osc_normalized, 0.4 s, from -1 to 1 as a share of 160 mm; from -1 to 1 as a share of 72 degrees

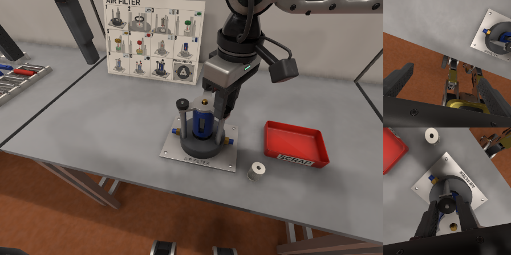R 382 -43 178, 0 1 -100, -78 62 0, 30. L 331 229 315, 0 0 -100, 0 -100 0, 110. Base. Head 5 50. Camera 117 7 424, 64 6 -77, 9 -100 0

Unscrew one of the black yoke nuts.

[0.000, 0.000, 0.000, 0.000, -0.001, 0.117, 0.58, 0.000, 0.000, 0.000, 0.000, 0.000, 0.000, -1.00, 0.000, 0.000, 0.000, 0.000, 0.000]
